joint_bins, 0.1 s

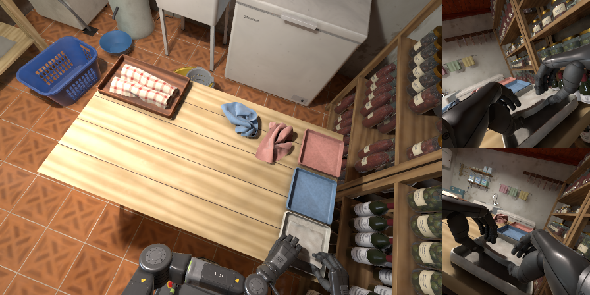R joints -11 41 7 118 60 -34 2, 448 -284 43, 44 42 -80, 86 7 51, 20, tips 15 29 124, 21 64 126, 4 65 125, -13 65 122, -28 66 110. L joints 48 4 -80 96 -14 -58 86, 455 -200 41, 37 -47 -80, -83 21 -51, 21, tips 15 -29 124, 21 -64 125, 4 -65 125, -13 -65 122, -27 -66 109. Torso joints 330. Base. Camera 385 134 858, 39 5 -92, 35 -93 9

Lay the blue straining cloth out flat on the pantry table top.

126 129 130 131 127 123 133 55 128 128 128 128 128 128 128 128 128 128 128 128 128 128 128 128 129 129 132 133 124 126 55 128 128 128 128 128 128 128 128 128 128 128 128 128 128 128 128 128 128 128
